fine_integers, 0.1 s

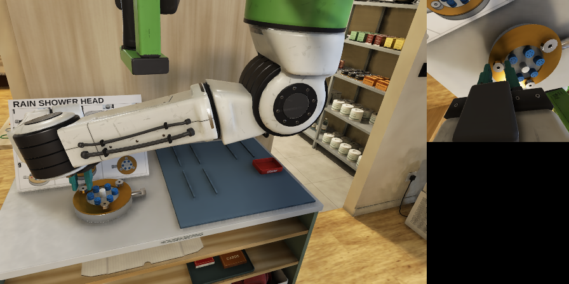R 778 319 917, 0 0 -100, -28 -96 0, 31. Base. Camera -5 287 1463, 78 -41 -47, -43 -90 7
77803,31941,91692,31081,-4364,-28,3088,0,0,0

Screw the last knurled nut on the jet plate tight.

77816,31956,91653,31209,3284,-18,3087,1,1,-2
